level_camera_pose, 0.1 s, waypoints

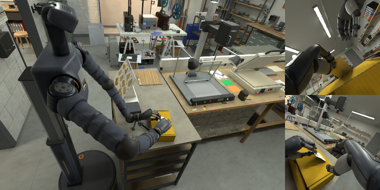R 195 822 697, 21 80 56, 62 -55 56, 36, tips 15 22 124, 21 72 125, 4 73 125, -12 73 122, -27 75 110. L 190 871 799, 95 30 0, -30 95 8, 0, tips 15 -44 123, 20 -53 125, 5 -52 125, -12 -46 119, -27 -48 109. Base. Camera 1860, 5 63 77, 100 -8 0
R549706424521580556562445556036t500500500i500500500m500500500r500500500l500500500 L548718450595530500470595508000t500500500i500500500m500500500r500500500l500500500 B500500500

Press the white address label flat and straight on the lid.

R549706425521580556562445555037m500501501 L547720450595532500468594508000t501472485i499522489m500510495r500499501
